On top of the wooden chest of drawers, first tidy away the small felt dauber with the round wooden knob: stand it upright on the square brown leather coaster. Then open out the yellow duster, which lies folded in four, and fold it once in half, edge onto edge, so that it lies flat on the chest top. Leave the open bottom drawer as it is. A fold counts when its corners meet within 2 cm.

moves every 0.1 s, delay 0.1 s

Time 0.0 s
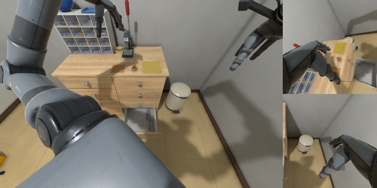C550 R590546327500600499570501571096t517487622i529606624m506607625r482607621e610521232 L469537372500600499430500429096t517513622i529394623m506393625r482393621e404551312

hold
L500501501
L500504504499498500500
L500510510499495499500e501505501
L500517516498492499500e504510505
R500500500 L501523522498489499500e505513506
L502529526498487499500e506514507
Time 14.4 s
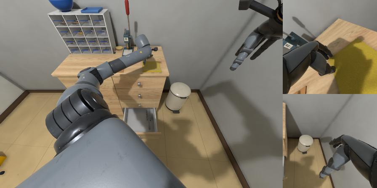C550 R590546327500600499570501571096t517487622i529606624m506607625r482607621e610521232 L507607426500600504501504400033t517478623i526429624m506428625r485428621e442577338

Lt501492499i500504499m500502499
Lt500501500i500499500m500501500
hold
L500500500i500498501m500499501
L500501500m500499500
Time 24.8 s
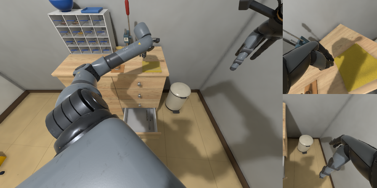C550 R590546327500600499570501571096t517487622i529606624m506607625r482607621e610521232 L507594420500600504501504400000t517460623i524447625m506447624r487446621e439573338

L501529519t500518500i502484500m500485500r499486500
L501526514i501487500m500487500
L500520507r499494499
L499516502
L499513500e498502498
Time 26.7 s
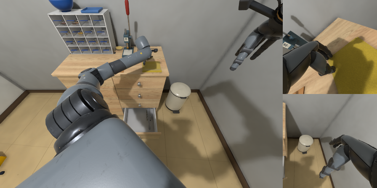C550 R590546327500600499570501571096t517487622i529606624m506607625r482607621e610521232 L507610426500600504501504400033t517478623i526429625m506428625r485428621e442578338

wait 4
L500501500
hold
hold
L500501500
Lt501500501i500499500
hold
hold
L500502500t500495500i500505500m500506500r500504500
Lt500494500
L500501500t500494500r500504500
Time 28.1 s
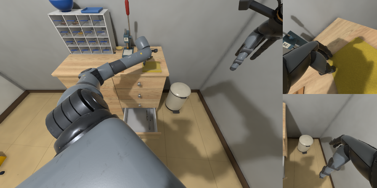C550 R590546327500600499570501571096t517487622i529606624m506607625r482607621e610521232 L507610427500600505501505400027t517476624i525431625m506432625r485430621e442578338

Lt500494500i499505500m500506500r500504500
Lt500494500i500505500m500506500r500504500
Lt500494500i499506500m500506500r500504500
Lt500493500i499506500m500506500r500504500
Lt500493499i499506499m500506499r500504500
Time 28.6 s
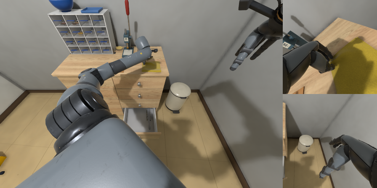C550 R590546327500600499570501571096t517487622i529606624m506607625r482607621e610521232 L507610427500600505501505400013t517469624i525437625m506440625r486436621e442578338

Lt500493499i499507499m500506499r500504500
Lt500493499i499507499m500506499r500504500
Lm500505500r500504500
Lt500494500i499506500m500504500r500504500
Lt501494500i499506500m500505500r500504500
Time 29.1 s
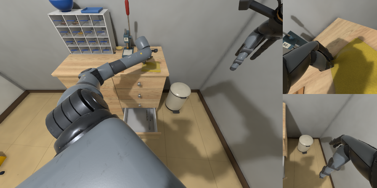C550 R590546327500600499570501571096t517487622i529606624m506607625r482607621e610521232 L507610427500600505501505400001t516462624i524444625m506447625r486442621e442578338

Lt501493500i499506500m500506500r500504500
Lt501497499i499507498r500504500
Lt501490497m500503498r501508500
Lt501486496i499509497m500505497
hold
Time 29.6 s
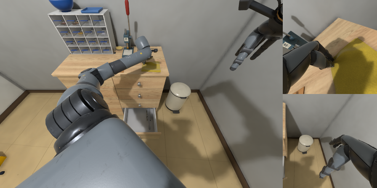C550 R590546327500600499570501571096t517487622i529606624m506607625r482607621e610521232 L507610427500600505501505400000t516462625i524446626m506449626r487450621e442578338

L500501499
hold
hold
L500494499
L499487496
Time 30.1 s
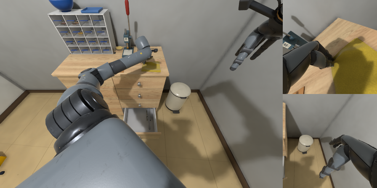C550 R590546327500600499570501571096t517487622i529606624m506607625r482607621e610521232 L507609426500600505501505400000t516462625i524446626m506448626r487452621e442577338

L499480494
L500476491
L500473487
L499473486
L499479488
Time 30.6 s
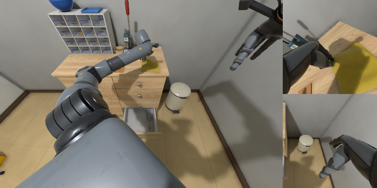C550 R590546327500600499570501571096t517487622i529606624m506607625r482607621e610521232 L507596421500600505501505400000t516462625i524446626m506448626r487452621e439574338

L500487492
L500493496
hold
hold
hold
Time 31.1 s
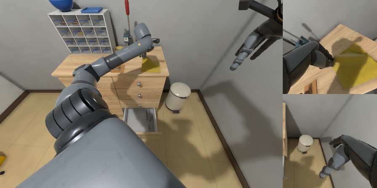C550 R590546327500600499570501571096t517487622i529606624m506607625r482607621e610521232 L507592418500600504501504400000t516462625i524446626m506448626r487452621e438573338

L500497491
L500494480501501500500
L499490468503500500500e482498491
L499489459504500500500
L499493453505500500500
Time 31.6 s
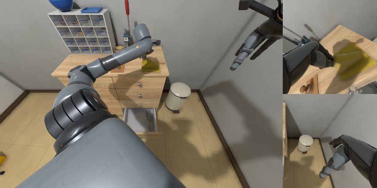C550 R590546327500600499570501571096t517487622i529606624m506607625r482607621e610521232 L507588403500600510500510400000t516462625i524446626m506448626r487452621e432573334

L500501450506500500500
L500512451507500500500
L499521454508500500500
L500531460508499500500
L500538468507499500500e486506483
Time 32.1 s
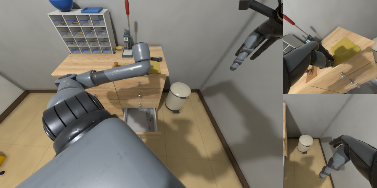C550 R590546327500600499570501571096t517487622i529606624m506607625r482607621e610521232 L507597381500597523500523403000t516462625i524446626m506448626r487452621e421578324

L501543480507500500500
L500545490506500500500
L500544502504500500500
L500539510503500500500e502507497
L501529512
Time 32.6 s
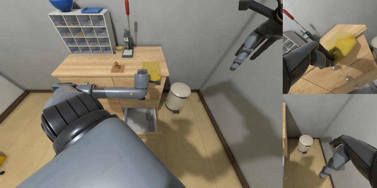C550 R590546327500600499570501571096t517487622i529606624m506607625r482607621e610521232 L507621379500594533500533406000t516461625i524446626m506448626r487452621e419582318

L500519509501500500500
L500510504
L500503501
hold
hold
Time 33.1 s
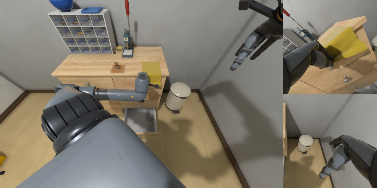C550 R590546327500600499570501571096t517487622i529606624m506607625r482607621e610521232 L507625380500594534500534406000t516462625i524446626m506448626r487452621e420584318

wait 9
Lt501492497i500504498m500501498r500496501
Lt501501499i500496500m500494499r499493500
Lt501508499i501489500m500488500r499488500
Lt501509499i501490499m500489499
Lr499492500
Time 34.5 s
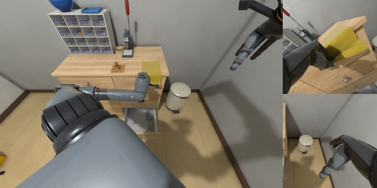C550 R590546327500600499570501571096t517487622i529606624m506607625r482607621e610521232 L507625380500594534500534406011t517466624i525439625m506439625r486442621e420584318

Li500498499m500498499r499494500
hold
hold
hold
hold
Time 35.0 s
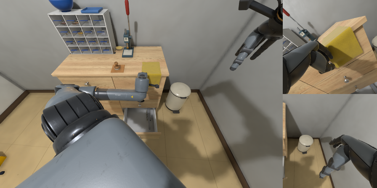C550 R590546327500600499570501571096t517487622i529606624m506607625r482607621e610521232 L507625380500594534500534406017t517470624i525436625m506437624r486436621e420584318

L500498499i500499500m500499500r500499500
L500492493t500506500i501494500m500494500r499494500
L501483488t500512500i501488500m500488500r499490500
L505469490496501500500t500517500i501484500m500485500r499489500
L510458497492502500500t500518500i502482500m500484500r499484500e507490514
